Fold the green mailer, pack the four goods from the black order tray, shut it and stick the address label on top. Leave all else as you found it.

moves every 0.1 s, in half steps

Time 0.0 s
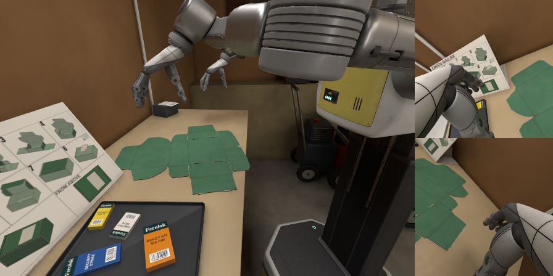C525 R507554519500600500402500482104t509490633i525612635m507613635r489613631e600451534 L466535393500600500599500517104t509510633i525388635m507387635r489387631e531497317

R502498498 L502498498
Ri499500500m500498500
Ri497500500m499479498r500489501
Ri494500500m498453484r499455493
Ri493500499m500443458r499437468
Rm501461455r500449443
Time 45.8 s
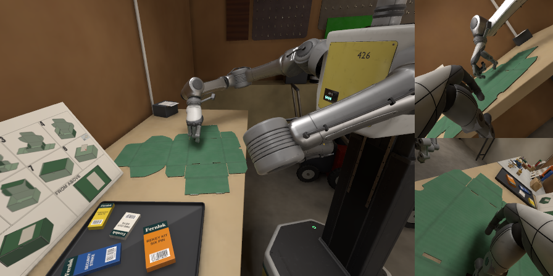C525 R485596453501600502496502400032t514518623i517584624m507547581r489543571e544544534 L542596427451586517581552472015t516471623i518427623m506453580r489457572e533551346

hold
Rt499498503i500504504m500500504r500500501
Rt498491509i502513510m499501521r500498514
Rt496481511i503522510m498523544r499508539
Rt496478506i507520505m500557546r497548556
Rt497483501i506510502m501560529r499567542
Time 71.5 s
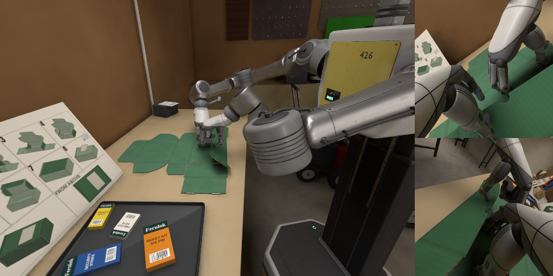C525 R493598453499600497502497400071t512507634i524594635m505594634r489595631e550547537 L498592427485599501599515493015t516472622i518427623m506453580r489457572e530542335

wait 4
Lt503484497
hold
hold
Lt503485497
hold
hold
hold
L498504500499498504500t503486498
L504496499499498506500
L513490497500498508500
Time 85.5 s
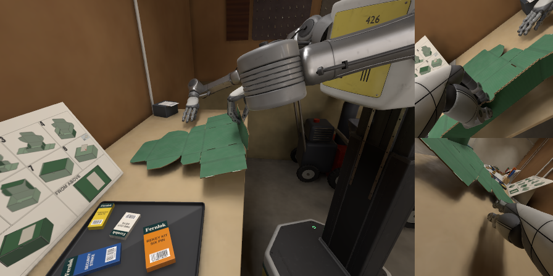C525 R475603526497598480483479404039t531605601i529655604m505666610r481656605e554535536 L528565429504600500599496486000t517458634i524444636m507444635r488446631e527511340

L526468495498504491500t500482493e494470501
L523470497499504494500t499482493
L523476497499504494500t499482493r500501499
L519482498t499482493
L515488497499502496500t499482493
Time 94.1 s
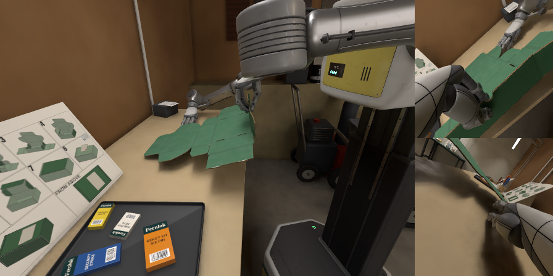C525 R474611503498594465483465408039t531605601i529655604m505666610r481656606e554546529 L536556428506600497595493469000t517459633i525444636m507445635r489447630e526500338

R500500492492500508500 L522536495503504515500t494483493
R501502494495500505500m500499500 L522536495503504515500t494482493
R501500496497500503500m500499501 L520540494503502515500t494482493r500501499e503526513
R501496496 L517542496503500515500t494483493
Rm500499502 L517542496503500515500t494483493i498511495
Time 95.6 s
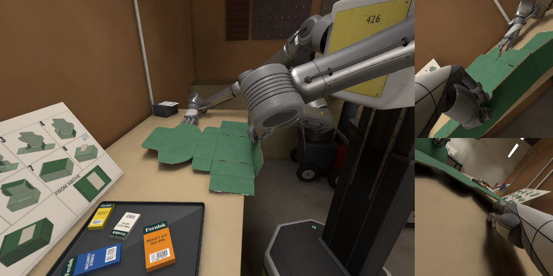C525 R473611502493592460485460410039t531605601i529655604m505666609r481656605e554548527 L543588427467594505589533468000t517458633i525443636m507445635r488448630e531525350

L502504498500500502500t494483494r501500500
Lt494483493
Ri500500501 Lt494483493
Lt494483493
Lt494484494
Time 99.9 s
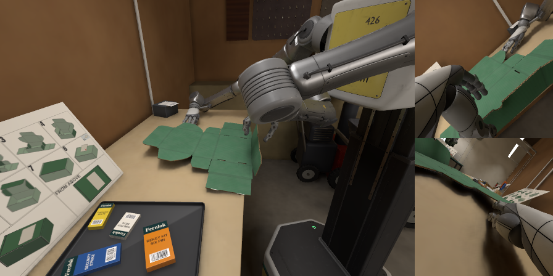C525 R475611506493592460485460410037t531605601i529654605m505662615r481656605e555547529 L544581427467594505589533468058t513486634i525412636m507412635r489411632e529521349

L484468497498520483500t498511500i500489500m500489500r500489500
Ri500499501 L479476495499524479500
R502496498i500501499 L474480496499526477500
Ri499499501 L476490499498532483500
L478498499498534491500e499446451
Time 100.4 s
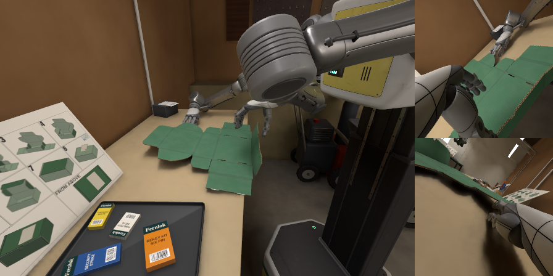C525 R475611506493592460485460410036t531605601i529654605m505662615r481656605e555547528 L538574426485598508583517447084t510499634i525399636m507399635r489399632e527505334

L478500499497536495500
L476502499497538495500
L474504496497536495500
L476504497497536495500
Ri501502499 L476504499495536495500
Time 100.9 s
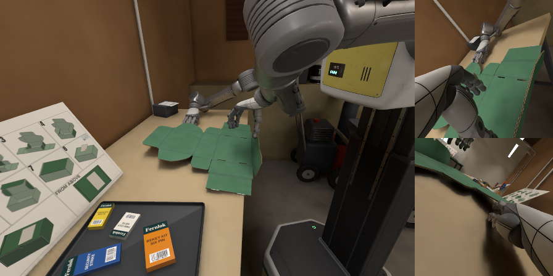C525 R475611506493592460485460410036t531605601i528653606m505662615r481656605e555547528 L531575426492599508561511422084t510499634i525399636m507399635r489399632e527494324

L476504499495536495500
Ri501502498 L476504499497538495500e502454500
L476504499497538495500
L478516499495536497500
Ri500501499 L482530498495534497500
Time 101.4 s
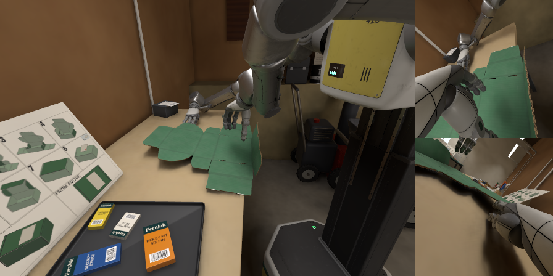C525 R475611506493592460485460410037t531605601i529655604m505662615r481656605e555547529 L524578426498600505531505405084t510499634i525399636m507399635r489399632e528482326

L484544497497530497500
L489550495496524499500
L495552497498514500500
L500550498
L502540498
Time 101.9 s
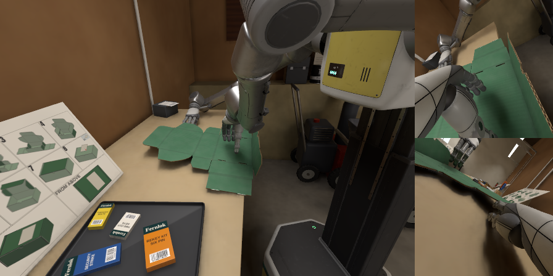C525 R475611506493592460485460410037t531605601i529655604m505662615r481656605e555547529 L521590426500600502513502401084t510499634i525399636m507399635r489399632e526489331

L504526499
L502512498
hold
Ri500500501
L502498498
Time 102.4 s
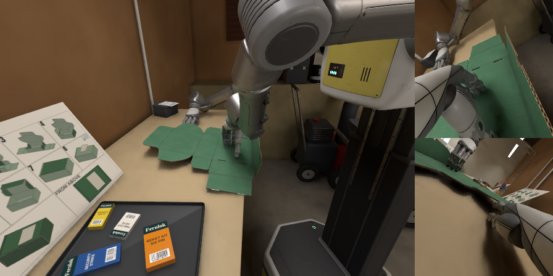C525 R475611506493592460485460410037t531605601i529655604m505662615r481656605e555547529 L522595426500600502514502401084t510499634i525399636m507399635r489399632e526493330

Ri499500500 L502500498
Ri500501499 L502504498
L502508498
L502512498
L502514498
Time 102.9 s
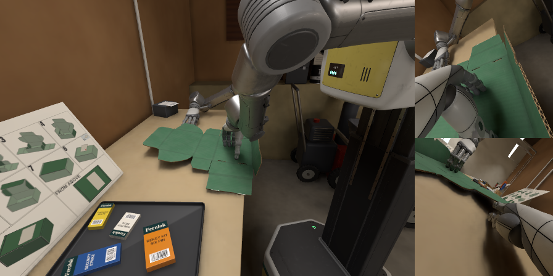C525 R475611506493592460485460410037t531605601i529656604m505662615r481656605e555547529 L522597426500600502514502401084t510499634i525399636m507399635r489399632e526495330

Ri500500499 L502512498m499499501
L503510497
Ri500502496 L503512497
Ri500501498 L503514497
L503516497
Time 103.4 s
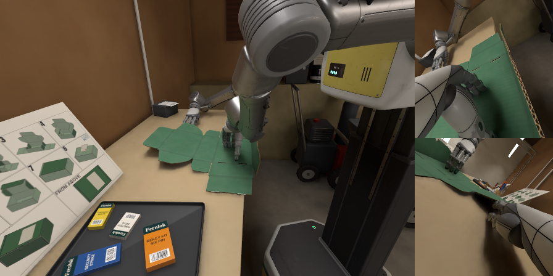C525 R475611506493592461485460410037t531605601i529654605m505662615r481656605e555547529 L522598426499600502514502401084t510500634i525399636m506400635r489399632e526495331

Ri500501498 Lt500499500
Ri500502498 Lm500498501
L503518497
Lm501498501
Ri500501499 Lt500498500m501497501
Ri501500500
Lt500497500
R501496496
R500490492i500501500 Lm500497501
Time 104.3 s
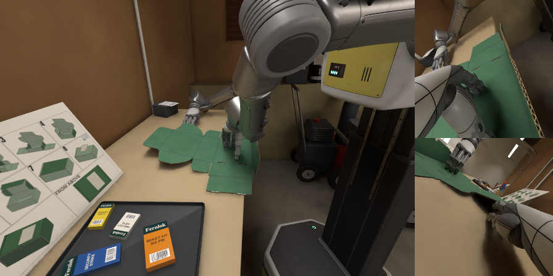C525 R475611506493592460485460410036t531605601i529654606m505662615r481656605e555547528 L522598426499600502514502401085t510500633i525399636m507399635r489399632e526495331

R498484489i500502498 Lt500497501
R501476486500498500500i500502498
R503468484i500501499
R507464487i500502497 Lm500496502
R510464490i500501499 Lt501496501
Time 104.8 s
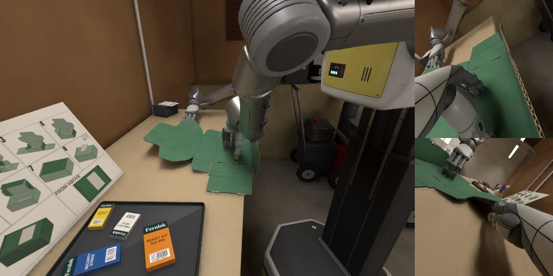C525 R476605503494592461485460409036t531605601i529653608m505662615r481656605e558545532 L522598426499600501514502401084t510500634i525399636m506400635r489399632e526495331

R512462490i500504495
R514460493i500503496
R518462494i500505494
R522466495i500504494 L503518497m500495501
R526466495i501505494 Lt500498500m500497500
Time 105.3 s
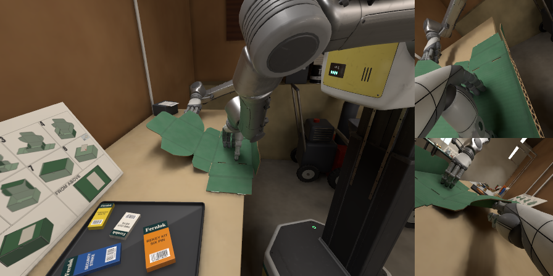C525 R479597502494592461485461409036t531605601i529653607m505662615r481656605e565541539 L522598426499600502514502401084t510500634i525399636m506400636r489399632e526496331

R526468494i501505494 Lt500494500i500502500m500501500
R528468494i501504495 Lt500490501i500505500m500502500
R528468494i501504495 Lt500489501
R528470492 Lt500491501i500503500
R530474492 Lt500493500i500501500m500501500
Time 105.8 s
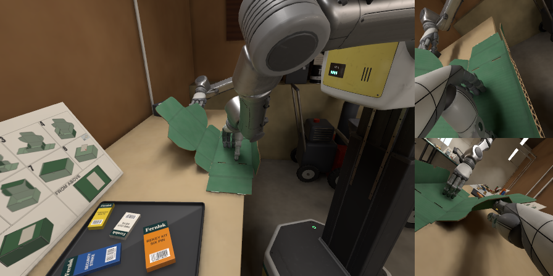C525 R487588501493592461485460409037t531605601i528655605m505662615r481656605e573536545 L522598426499600501514501401083t510500634i525402636m506400635r489399632e526495331

R532478493i502504495 Lt500495500i500500501
R532478493 Li500499500
R535480491 Lt500496501m500500501
R535482491i502503496 Lt500497501
R537484492e531496509 Li500499500
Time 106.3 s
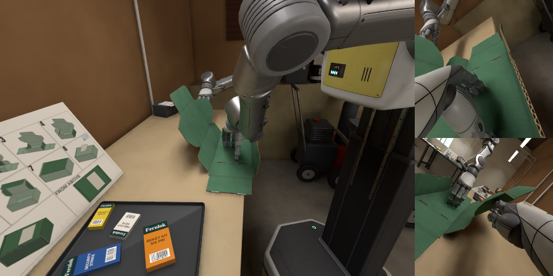C525 R496583499494592461485460410038t531605601i528656603m505662615r481656605e582532550 L522598426500600501514501401083t510500634i525401636m506400635r489399632e526495331

R537484492i502502497
R537488492 Lt500498500
R537490492i502502498
R535492491
R530494492i502501499 Li500498500
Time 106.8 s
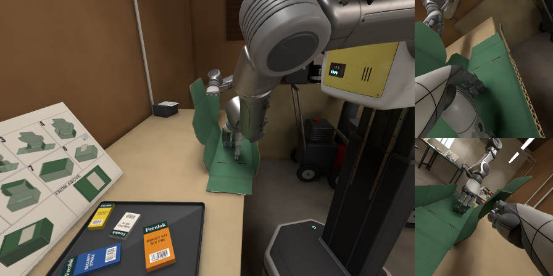C525 R505580497493592460485460410038t531605601i528656603m505662615r481656605e591529553 L522598426500600502514502401083t510500633i525401636m506400635r489399632e526495331

R524496493
R517498496
R511498496
Ri503500499
hold
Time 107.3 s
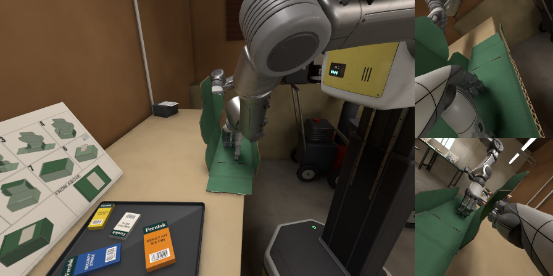C525 R509579497494591460485460410038t531605601i529656603m505662615r481656605e594528554 L522598426500600502514502401083t510500633i525401636m506400635r489399632e526495331

Ri503500500
hold
hold
R488498499i502500500
R474500498500496500500i501500501
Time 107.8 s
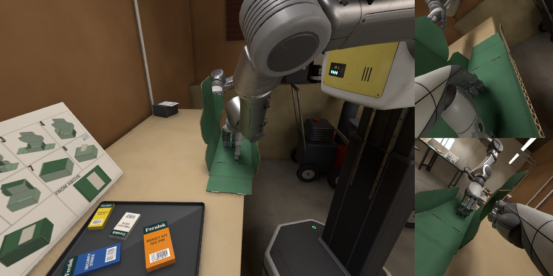C525 R508579497494591460485459410037t531605601i530656604m505662615r481656605e593529553 L522598426499600502514502401083t510500633i525401636m506400635r489399632e526495331

R462502498500494500500
R456506496502494500500
R451510497502494500500i501499501
R447514498502494502500i501498502
R445518500502494502500i501499501
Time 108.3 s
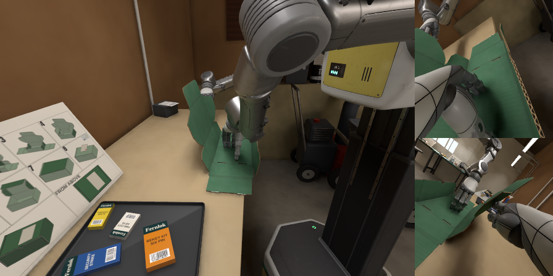C525 R495582497496591459490459409037t531605601i529654606m505662615r481656605e579533549 L522598426499600502514502401083t510500633i525401636m506400635r489399632e526495331

R447522498502494500500i501500499
R449526497502492500500i501501498
R454530496502492500500i500502497
R460528495502494500500
R466524496502496500500
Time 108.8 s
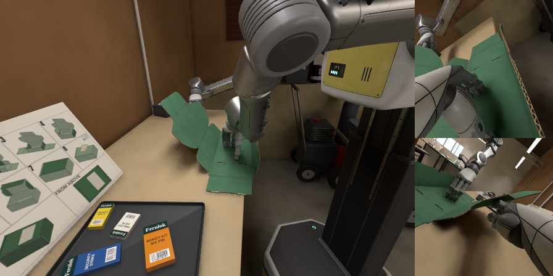C525 R482590496499591459496459409037t531605601i529655605m505662615r481656605e562538539 L522598426500600502514502401083t510500633i525401636m506400635r489399632e526495331

R474520498
R482516500502498502500
R492508500
R498502498502500500500
R500498498i500500501
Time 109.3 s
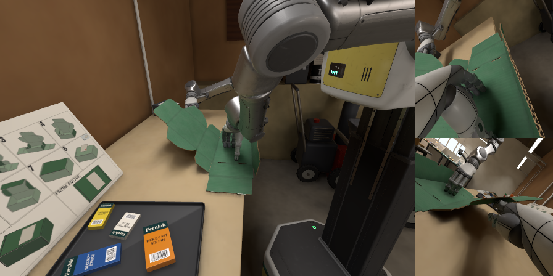C525 R478593496499591459498459409037t531605601i529655604m505662615r481656605e557540535 L522598426499600502514502401083t510500633i525401636m506400635r489399632e526495331

hold
L503514497
L503504497
Ri500500499 L501490496
L500474492
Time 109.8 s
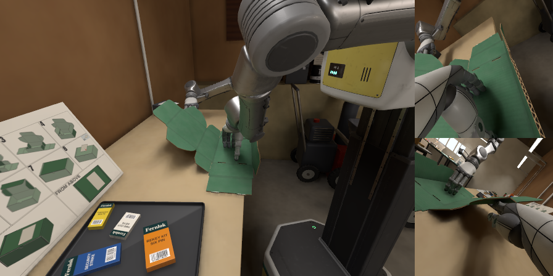C525 R477593496499591459498459409037t531605601i529654605m505662615r481656605e557540535 L521598426500600502514502401083t511499634i525399636m506399635r489399632e526495331

L498464483500498500500t500501500m500499500
L492472463500494500500t500501500
Ri500501500 L487484446500492500500
Ri500500501 L483490437502490500500
Ri499500500 L483494437502484498500
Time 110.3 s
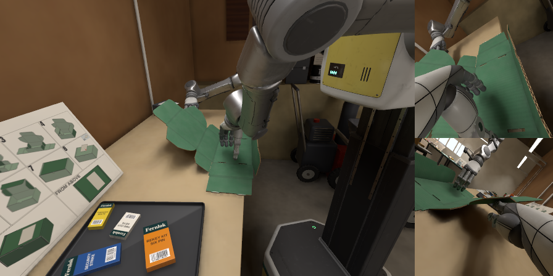C525 R477593496499591459498459409037t531605601i529655605m505662615r481656605e557540535 L518591415499600502519502402084t510499634i525399636m506399635r489399632e529489320

Ri500499501 L487498440500476498500
Ri500501498 L490500442498470500500
L492498443498468500500
L490498442500466500500
L488498444500466500500e526516448
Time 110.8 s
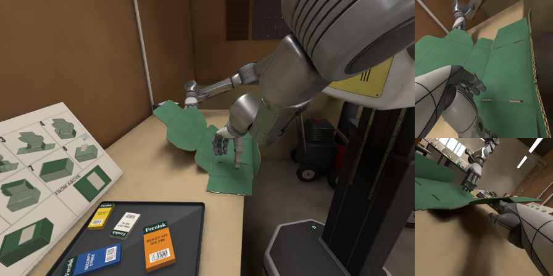C525 R477593496499591459498459409037t531605601i528655605m505662615r481656605e557540535 L515591400500600502546502411084t510499634i525399636m506399635r489399632e536493303

L490500444500466502500
R502498498 L491500447500466502500e523512462
Ri501500500 L489500448500466500500
L492506453500468500500
L494512456498468500500
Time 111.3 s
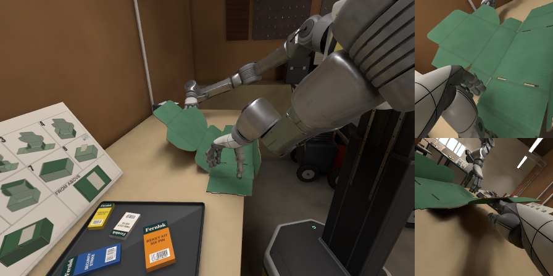C525 R477593496499591459498459409037t531605601i529655605m505662615r481656605e557540535 L512592386499600502572502430084t510499634i525399636m506399635r489399632e543498291

L494512462498470500500
L497512469500474500500
L499510477500480502500
L500506484500486502500
L500502490500492500500
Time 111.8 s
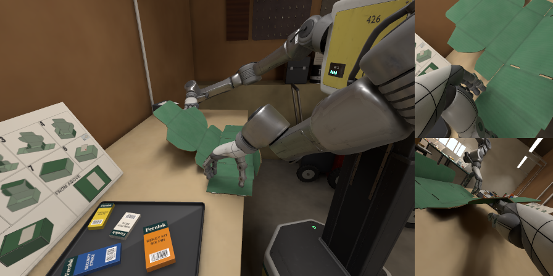C525 R477593496499591459498459409037t531605601i529654605m505662615r481656605e557540535 L511594378499600502585502447084t510499634i525399636m506399635r489399632e547503287

Ri499500500
hold
hold
Ri500501500 L502502498
L502508498
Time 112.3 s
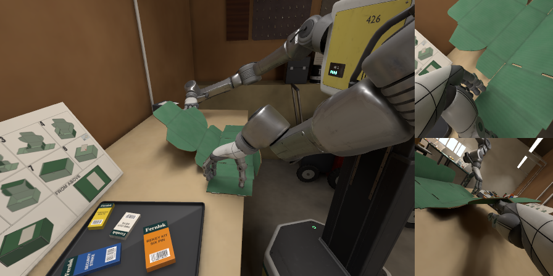C525 R477593496499591459498459409037t531605601i528655605m505662615r481656605e557540535 L510595378499600502586502449084t510499634i525399636m506399635r489399632e547504287

L502512498
Ri500498502 L502512498
Ri501500499 L502512498
L502512498
Ri501501498 L502512498
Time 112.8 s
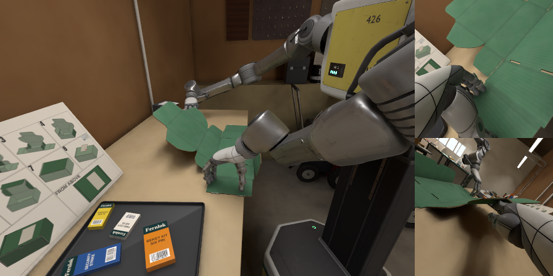C525 R477593496499591459498459409037t531605601i529654606m505662615r481656605e557540535 L510598378499600502586502449084t510500634i525399636m506399635r489399632e547507287

Ri500501499 L502516498
L503518497
hold
Ri500501499 L505520497t500498501
hold
